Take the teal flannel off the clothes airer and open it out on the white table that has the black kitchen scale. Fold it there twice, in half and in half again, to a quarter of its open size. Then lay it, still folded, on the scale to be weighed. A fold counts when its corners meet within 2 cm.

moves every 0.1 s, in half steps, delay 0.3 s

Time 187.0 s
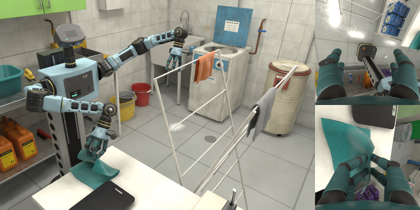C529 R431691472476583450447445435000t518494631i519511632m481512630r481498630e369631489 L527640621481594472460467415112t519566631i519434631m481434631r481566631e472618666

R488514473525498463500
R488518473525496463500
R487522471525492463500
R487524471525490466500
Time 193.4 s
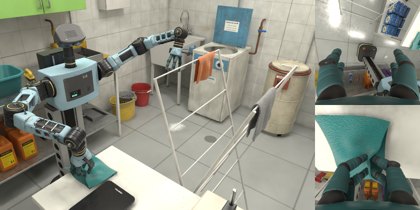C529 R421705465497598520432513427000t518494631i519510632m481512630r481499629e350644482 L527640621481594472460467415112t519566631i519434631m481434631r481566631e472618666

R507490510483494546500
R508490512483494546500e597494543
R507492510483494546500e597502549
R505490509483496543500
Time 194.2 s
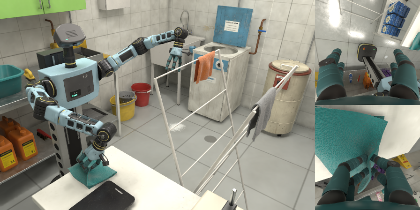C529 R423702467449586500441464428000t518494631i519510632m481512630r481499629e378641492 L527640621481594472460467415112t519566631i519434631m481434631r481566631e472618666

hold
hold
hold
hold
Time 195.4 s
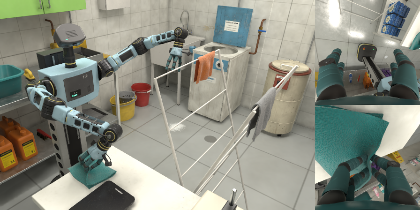C529 R423701467441581496445457429000t518494631i519510632m481512630r481499630e384643496 L527640621481594472460467415112t519566631i519434631m481434631r481566631e472618666

R500484506
R501476510497500500500
R504472516494500497500
R505470520490500493500
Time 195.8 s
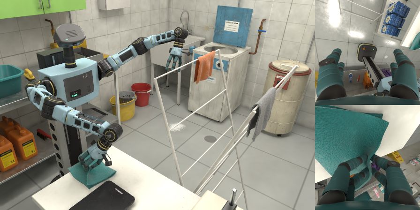C529 R423701468441581496445457429000t518494631i519510632m481512630r481499630e384643496 L527640621481594472460467415112t519566631i519434631m481434631r481566631e472618666

R506474524489500488500
R506478524488500487500
R505484520489500488500
R504488513492500491500
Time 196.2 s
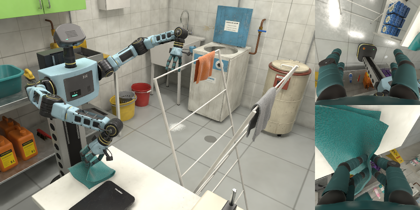C529 R424696471444582493444455430000t518494631i519510632m481512630r481499630e382639495 L527640621481594472460467415112t519566631i519434631m481434631r481566631e472618666

R501494507
hold
hold
hold
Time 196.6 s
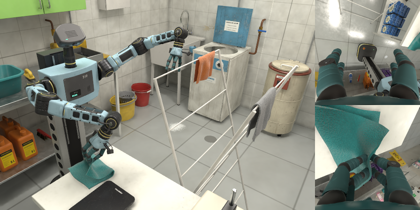C529 R426694473448585488442455433000t518494631i519510632m481512630r481499630e379636494 L527640621481594472460467415112t519566631i519434631m481434631r481566631e472618666

hold
hold
hold
R496498501499500499500
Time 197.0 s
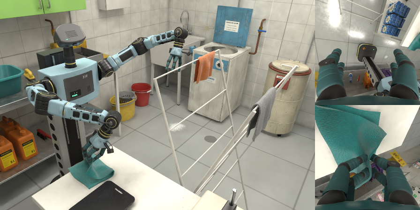C529 R426694473448585488441455433000t518494631i519510632m481512630r481499630e379636494 L527640621481594472460467415112t519566631i519434631m481434631r481566631e472618666

hold
hold
R496502498501500499500
R494508497503500497500
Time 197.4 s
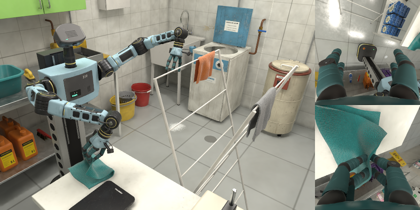C529 R426694473449585488441455433000t518494631i519510632m481512630r481499630e379636494 L527640621481594472460467415112t519566631i519434631m481434631r481566631e472618666

R490514493504502496500
R486520491505502493500
R483522488506502492500
R482524487506502489500
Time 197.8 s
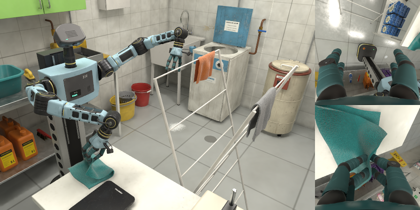C529 R426694473450586488441456433000t518494631i519510632m481512630r481499630e379636493 L527640621481594472460467415112t519566631i519434631m481434631r481566631e472618666

R482524487506502483500
R481524488507504478500
R481524488507504475500
R482522489505504473500
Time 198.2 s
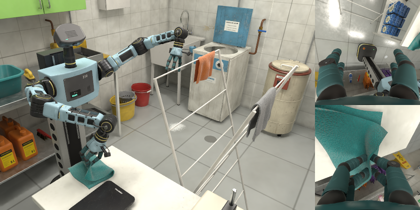C529 R424698471454588492438461432000t518494631i519510632m481512630r481499629e375637491 L527640621481594472460467415112t519566631i519434631m481434631r481566631e472618666

R486518491504502477500
R489512494503502483500
hold
R496502498
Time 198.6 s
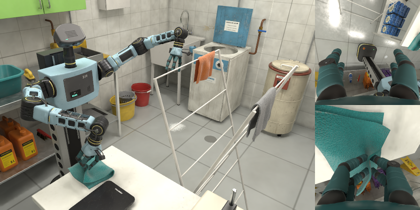C529 R421703469468595495432473432000t518494631i519510632m481512630r481499629e364639486 L527640621481594472460467415112t519566631i519434631m481434631r481566631e472618666

hold
hold
hold
hold
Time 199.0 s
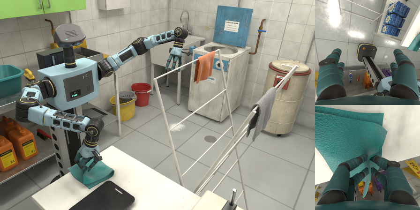C529 R421704469471596497430477432000t518494631i519510632m481512630r481499629e362639485 L527640621481594472460467415112t519566631i519434631m481434631r481566631e472618666

hold
hold
hold
hold
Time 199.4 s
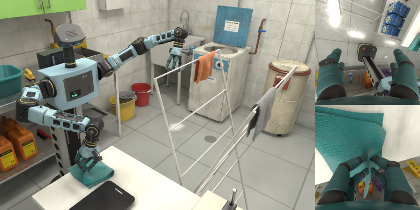C529 R421704469471596497430477432000t518494631i519510632m481512630r481499629e362639485 L527640621481594472460467415112t519566631i519434631m481434631r481566631e472618666

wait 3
R499496501496498498500
R498492504493494498500e499490501
R501486507486490497500e494480503
R503482509480486494500
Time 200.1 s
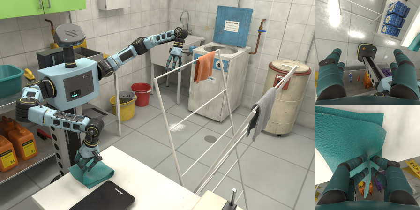C529 R421704469471596497430477432000t518494631i519510632m481512630r481499629e362639485 L527640621481594472460467415112t519566631i519434631m481434631r481566631e472618666

R503480509475484491500
R501480510475482488500
R500484508476480486500
R498488507479480486500
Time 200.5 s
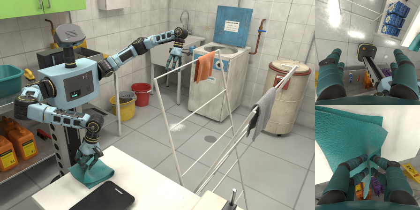C529 R422701470475596485435472430000t518494631i519510632m481512630r481499629e360635485 L527640621481594472460467415112t519566631i519434631m481434631r481566631e472618666

R497492506481478485500
R497492506479478484500
R498494504479478484500
R498494504481480485500
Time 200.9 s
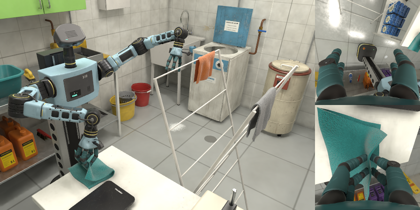C529 R422699470484594471440467427000t518494631i519510632m481512630r481499629e356634484 L527640621481594472460467415112t519566631i519434631m481434631r481566631e472618666

R498496504485484487500
R497496503489488491500
hold
hold
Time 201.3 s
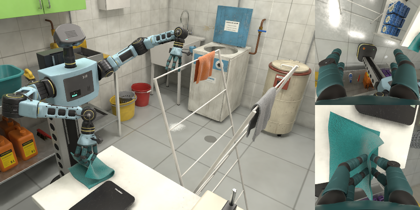C529 R422698471496591459446464424000t518494631i519510632m481512630r481499629e350633484 L527640621481594472460467415112t519566631i519434631m481434631r481566631e472618666

hold
hold
hold
hold
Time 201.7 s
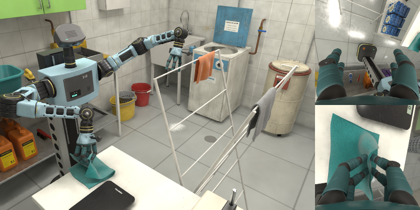C529 R422698471501590456448463423000t518494631i519510632m481512630r481499629e348633483 L527640621481594472460467415112t519566631i519434631m481434631r481566631e472618666

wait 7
R497502500
R496506498501498499500
R495514494503498497500
R492520491504498496500
R489524488509500497500
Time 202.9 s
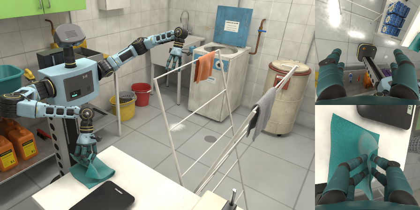C529 R422698471501590456448463423000t518494631i519510632m481512630r481499629e347633483 L527640621481594472460467415112t519566631i519434631m481434631r481566631e472618666

R488526487511502498500
R488524487517502498500
R489522488521504497500
R489516491520504498500
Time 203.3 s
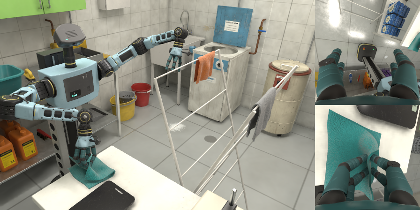C529 R421702469502592460448467421000t518494631i519510632m481512630r481499629e345635483 L527640621481594472460467415112t519566631i519434631m481434631r481566631e472618666

R492510494516504499500
R494504497e500498500
Re503496500
R497500500
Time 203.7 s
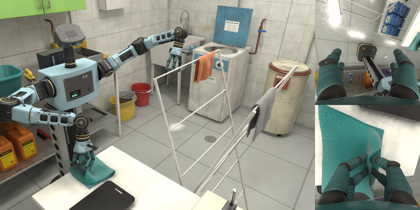C529 R420705468502595470446476420000t518494631i519510632m481512630r481499629e343638482 L527640621481594472460467415112t519566631i519434631m481434631r481566631e472618666

hold
hold
R500496503497500500500
R501490507492498500500
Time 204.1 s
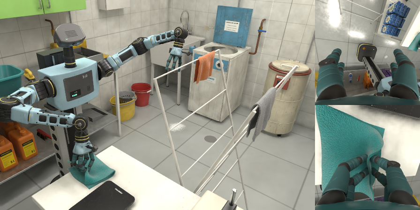C529 R420706467502596472445477419000t518494631i519510632m481512630r481499629e343637482 L527640621481594472460467415112t519566631i519434631m481434631r481566631e472618666

R505480512483498499500
R506472516477498499500
R509466519473498498500
R511466520472498499500
R513464520470500497500
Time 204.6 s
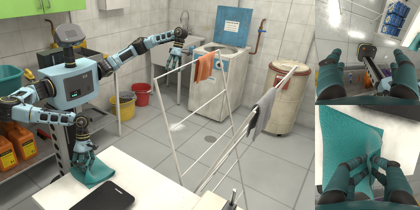C529 R421703469503593464446471421000t518494631i519510632m481512630r481499629e344636482 L527640621481594472460467415112t519566631i519434631m481434631r481566631e472618666

R515464522470504495500
R516466523470506495500e536476510
R516468523472506493500
R512474519477504496500
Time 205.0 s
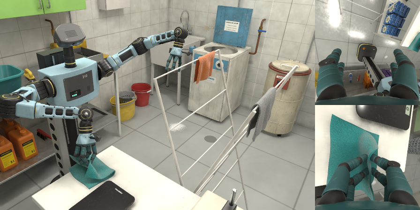C529 R423697472504586450445460427000t518494631i519510632m481512630r481499629e347633483 L527640621481594472460467415112t519566631i519434631m481434631r481566631e472618666

R508482514485504498500
R504490507492502497500
R500494503
R499498501499500499500
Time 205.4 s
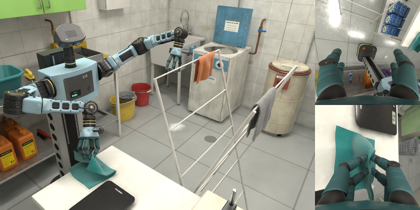C529 R425693475505579439442452434000t518494631i519510632m481512630r481499629e352630484 L527640621481594472460467415112t519566631i519434631m481434631r481566631e472618666

hold
hold
hold
hold
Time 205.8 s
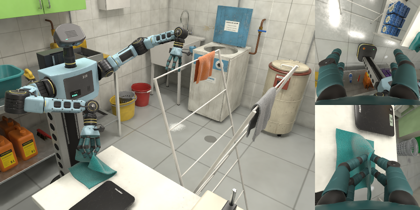C529 R426692475505577437441451435000t518494631i519510632m481512630r481499629e353630485 L527640621481594472460467415112t519566631i519434631m481434631r481566631e472618666

hold
hold
hold
hold
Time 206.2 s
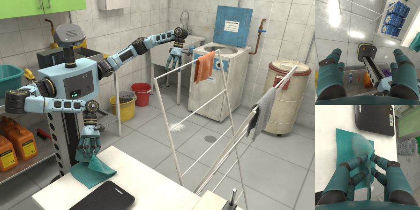C529 R426692475505577437441451435000t518494631i519510632m481512630r481499629e353630485 L527640621481594472460467415112t519566631i519434631m481434631r481566631e472618666

R497500500503502506500
R499500499505504512500
R500500497510506523500
R500500497514510530500
R500500497518512538500
R500502497521514540500
R502502496520512542500
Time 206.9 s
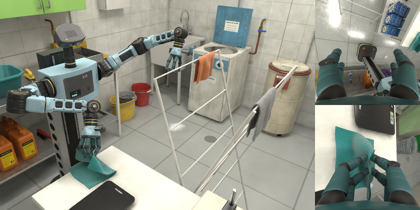C529 R426692475499579439443449435000t518494631i519510632m481512630r481499629e356629485 L527640621481594472460467415112t519566631i519434631m481434631r481566631e472618666

R502502496521512543500e570510525
R502502496520512542500
R500502497520514542500
R500504497518514540500
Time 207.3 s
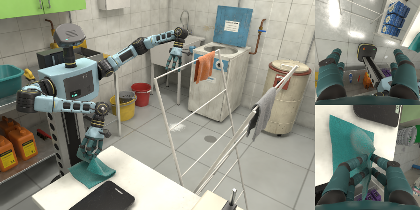C529 R426693475477583449450445433000t518494631i519510632m481512630r481499629e365630488 L527640621481594472460467415112t519566631i519434631m481434631r481566631e472618666

R500504497518512538500
R500502497516510532500
R500502497510506523500
R497502500507504513500
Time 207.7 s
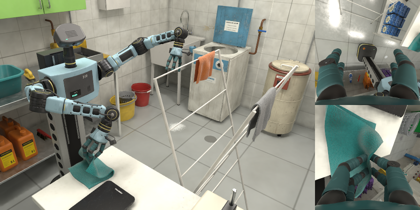C529 R426693474453579461459442430000t518494631i519510632m481512630r481499630e376633493 L527640621481594472460467415112t519566631i519434631m481434631r481566631e472618666

R497500500
hold
hold
hold
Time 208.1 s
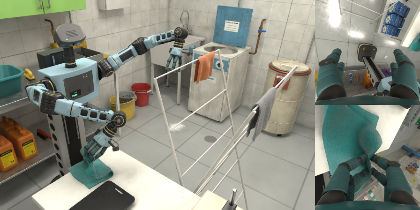C529 R426693474439574470465441427000t518494631i519510632m481512630r481499630e384637497 L527640621481594472460467415112t519566631i519434631m481434631r481566631e472618666

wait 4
R496498498504500499500
R499498496509502495500
R499498493516506491500
R502500490522508485500
R502500487529510481500
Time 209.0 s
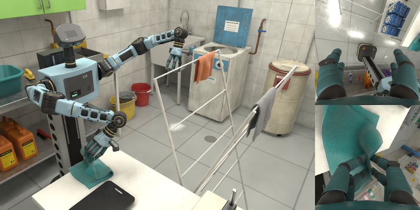C529 R426693474439574470465442427000t518494631i519510632m481512630r481499630e384637497 L527640621481594472460467415112t519566631i519434631m481434631r481566631e472618666

R503500486532510479500
R503500486535512476500
R503500486535512476500e490506493
R502500485536512477500
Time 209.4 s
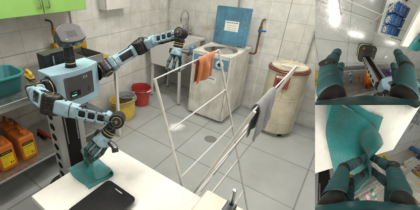C529 R427693473443580481458453423000t518494631i519510632m481512630r481499629e383638496 L527640621481594472460467415112t519566631i519434631m481434631r481566631e472618666

R503498486535512476500
R502498487533512477500
R502500487530510480500
R499500490523508484500
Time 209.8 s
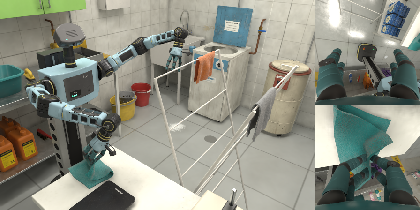C529 R428694471454589502448475418000t518494631i519510632m481512630r481499629e381639494 L527640621481594472460467415112t519566631i519434631m481434631r481566631e472618666

R499500493517506489500
R497500497510504493500
R497500500
hold
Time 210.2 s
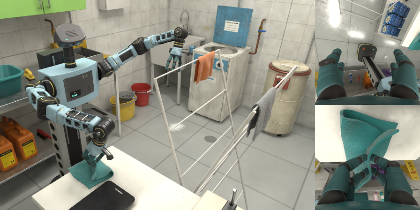C529 R429694469465591521441496419000t518494631i519510632m481512630r481499629e381642494 L527640621481594472460467415112t519566631i519434631m481434631r481566631e472618666

hold
hold
hold
hold
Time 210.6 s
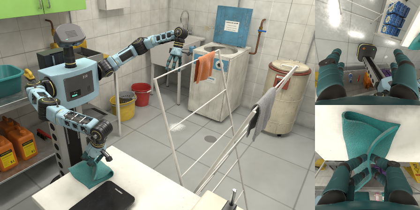C529 R430694469468591526440501420000t518494631i519510632m481512630r481500629e381643494 L527640621481594472460467415112t519566631i519434631m481434631r481566631e472618666

R496500501499496499500
R494500503497490497500
R493500501495480494500
R490502501490472493500
R490502501489464491500
R489502502488458490500
R489502502488458490500
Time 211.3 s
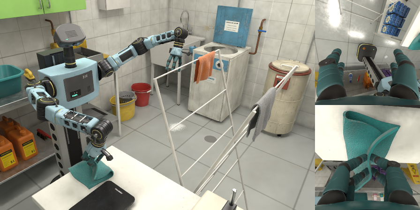C529 R430694469468592521445500416000t518494631i519510632m481512630r481499629e378641492 L527640621481594472460467415112t519566631i519434631m481434631r481566631e472618666

R489502502488458490500e464482484
R490502501488460490500
R490502501489462491500
R493502501490470493500
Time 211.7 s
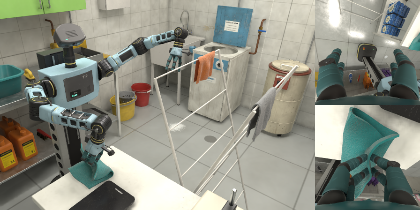C529 R428695469469595509463497407000t519494631i519510632m481512630r481499629e373640489 L527640621481594472460467415112t519566631i519434631m481434631r481566631e472618666

R494502500493480495500
R494500500497488497500
hold
hold
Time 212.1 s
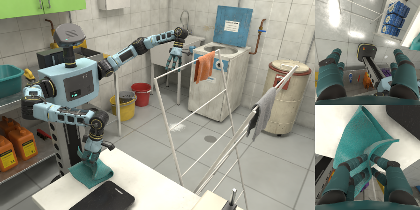C529 R427695468474596496484491402000t519494631i519510632m481512630r481499629e367637487 L527640621481594472460467415112t519566631i519434631m481434631r481566631e472618666

hold
hold
R501496507500504503500
R507492513500510503500
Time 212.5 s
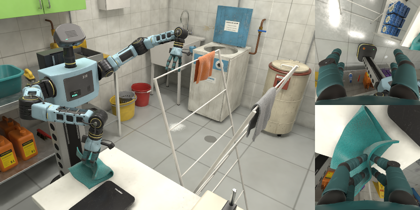C529 R427695468475597493489490401000t519494631i519510632m481512630r481499629e365637486 L527640621481594472460467415112t519566631i519434631m481434631r481566631e472618666

R515482527500518506500
R521474538500526506500
R528470548500528508500
R532472552497528508500
R535478555494522508500
